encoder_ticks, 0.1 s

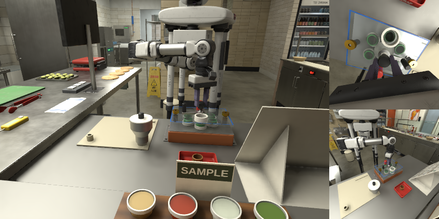R joints 34 100 -81 113 -77 94 -147, 644 179 143, 0 0 -100, 74 -67 0, 31. Torso joints 640. Base. Camera 1449 338 418, -87 -35 -36, -38 93 1
2434,3188,1129,3338,1173,3123,375,31,640,0,0,2048

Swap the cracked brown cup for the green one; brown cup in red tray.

2434,3186,1125,3340,1169,3120,375,22,640,0,0,2048
